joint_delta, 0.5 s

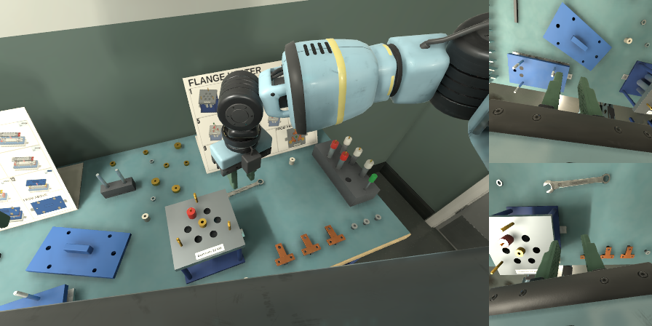R joints 112 18 -106 101 95 -75 56, 425 -41 190, 1 0 -100, 42 -91 0, 34. L joints 128 83 -112 125 94 -90 54, 342 398 251, 0 0 -100, 22 -98 0, 26. Torso joints 493. Base. Head -7 50. Camera 122 -10 612, 63 -8 -77, -12 -99 0

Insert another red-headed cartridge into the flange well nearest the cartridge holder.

R492686481497480497150500 L500500500500500499500500 B500500500
